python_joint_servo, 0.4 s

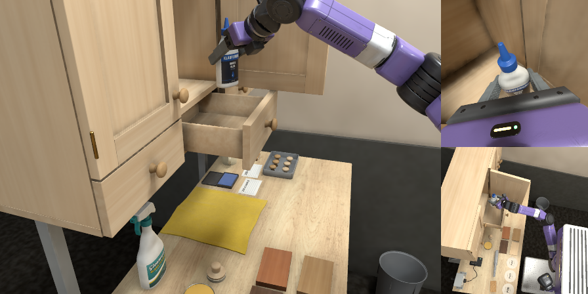R joints 70 106 -65 76 63 -76 -139, 943 -422 1540, 69 -45 -56, -55 -84 0, 64. Torso joints 579. Camera 634 450 1722, 32 -84 -44, -94 -34 -2
arm.servo_j([1.224, 1.851, -1.127, 1.327, 1.107, -1.320, -2.430])
arm.gripper.move(0.064)
torso.move(0.579)

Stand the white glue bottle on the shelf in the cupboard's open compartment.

arm.servo_j([1.045, 1.868, -1.170, 1.102, 1.104, -1.249, -2.523])
arm.gripper.move(0.054)
